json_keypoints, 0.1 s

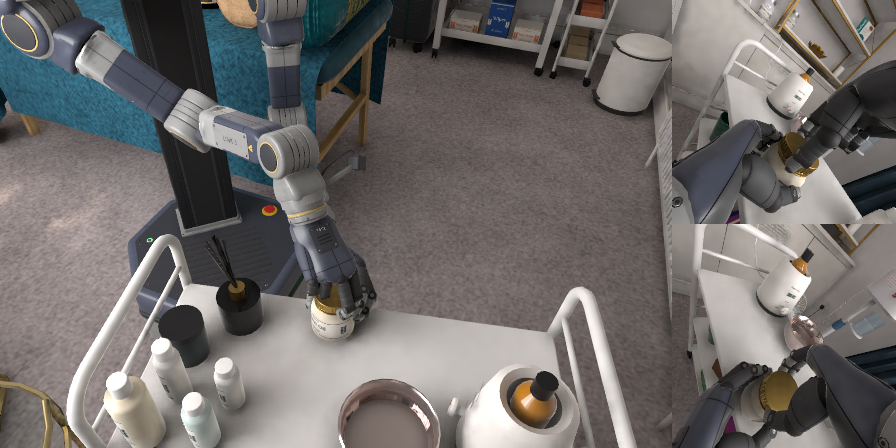R 608 124 672, 0 -1 -100, 99 15 0, 53, tips 18 11 124, 24 78 126, 7 79 125, -10 44 54, -22 43 50. L 602 122 635, 76 -60 -24, -62 -79 -1, 61, tips 14 -13 124, 22 -88 125, 4 -90 125, -11 -89 122, -27 -85 109. Camera 1054 -61 1287, -67 28 -69, 37 93 1
{"right": {"points": [608.3, 125.2, 791.9, 572.1, 119.1, 672.0, 643.9, 129.8, 671.8], "thumb": [18.2, 10.7, 124.3], "index": [24.2, 77.9, 125.5], "middle": [6.8, 78.8, 125.1], "ring": [-10.2, 43.6, 54.4], "little": [-22.2, 42.7, 49.8]}, "left": {"points": [510.8, 193.4, 664.6, 577.5, 89.8, 635.2, 627.5, 153.4, 635.8], "thumb": [13.7, -13.1, 124.2], "index": [21.7, -88.3, 125.3], "middle": [4.4, -89.9, 125.0], "ring": [-11.5, -88.8, 121.5], "little": [-27.1, -85.1, 109.2]}}

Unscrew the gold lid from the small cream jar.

{"right": {"points": [609.1, 125.9, 792.1, 581.3, 118.2, 672.2, 636.2, 131.9, 672.0], "thumb": [22.2, 67.7, 101.3], "index": [21.2, 48.9, 117.5], "middle": [5.8, 52.8, 116.1], "ring": [-10.2, 43.5, 55.2], "little": [-22.1, 42.4, 50.7]}, "left": {"points": [510.2, 193.5, 661.2, 581.4, 95.7, 631.8, 622.1, 147.7, 631.8], "thumb": [18.4, -67.9, 101.2], "index": [19.2, -53.6, 119.3], "middle": [4.6, -69.5, 121.2], "ring": [-10.5, -79.5, 120.9], "little": [-27.1, -85.0, 109.3]}}
